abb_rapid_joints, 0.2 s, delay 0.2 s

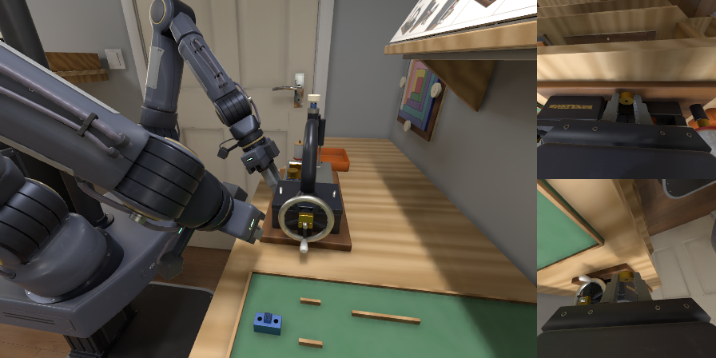R joints 1 13 2 119 32 38 -95, 421 -103 58, 24 62 -75, -93 36 1, 26. L joints -31 17 -10 123 -53 26 55, 449 106 38, 50 -7 -86, 14 99 0, 26. Torso joints 361. Base. Camera 515 -451 335, -15 89 -44, 99 16 -1
T_ROB_R: MoveAbsJ [1.4,13.0,1.6,119.3,32.0,37.5,-95.0], vmax, fine, tool0;
T_ROB_R: g_MoveTo 25.8;
T_ROB_L: MoveAbsJ [-31.2,17.2,-10.0,123.0,-53.5,25.9,55.1], vmax, fine, tool0;
T_ROB_L: g_MoveTo 25.6;
Set_torso [361.5];
Set_base [0.0,0.0,0.0];

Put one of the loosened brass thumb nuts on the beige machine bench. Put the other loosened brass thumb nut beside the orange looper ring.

T_ROB_R: MoveAbsJ [4.2,17.7,1.3,123.2,41.2,31.5,-108.2], vmax, fine, tool0;
T_ROB_R: g_MoveTo 0.0;
T_ROB_L: MoveAbsJ [-31.2,17.4,-10.1,123.0,-53.6,25.7,55.3], vmax, fine, tool0;
T_ROB_L: g_MoveTo 0.2;
